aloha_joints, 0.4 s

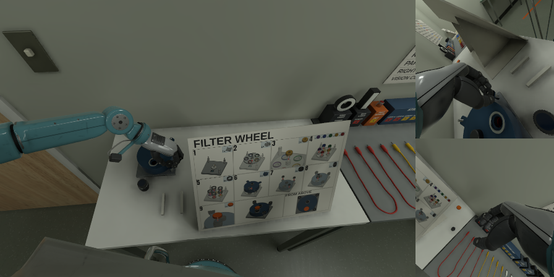R joints 40 57 5 99 71 -98 -11, 467 -438 343, 0 0 -100, 92 39 0, 34, tips 15 22 125, 24 72 125, 6 71 125. L joints 57 55 -79 99 93 -45 -48, 417 200 69, 0 1 -100, -20 98 1, 17, tips 16 -31 124, 24 -63 126, 7 -63 125. Torso joints 370. Base. Head 10 52. Camera 121 13 619, 60 11 -79, 18 -98 0
[0.990, 0.965, -1.371, 1.728, 1.623, -0.789, -0.842, 0.17, 0.016, -0.031, 0.124, 0.024, -0.063, 0.126, 0.007, -0.063, 0.125, 0.697, 0.990, 0.089, 1.736, 1.243, -1.715, -0.193, 0.36, 0.015, 0.022, 0.125, 0.024, 0.072, 0.125, 0.006, 0.071, 0.125, 0.370, 0.000, 0.000, 0.000, 0.181, 0.909]

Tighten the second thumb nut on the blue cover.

[1.110, 0.706, -1.390, 1.351, 1.867, -1.351, -1.714, 0.02, 0.016, -0.043, 0.121, 0.023, -0.057, 0.124, 0.006, -0.056, 0.123, 0.694, 0.989, 0.090, 1.735, 1.243, -1.713, -0.195, 0.36, 0.015, 0.022, 0.124, 0.024, 0.072, 0.125, 0.006, 0.071, 0.125, 0.371, 0.000, 0.000, 0.000, 0.180, 0.909]
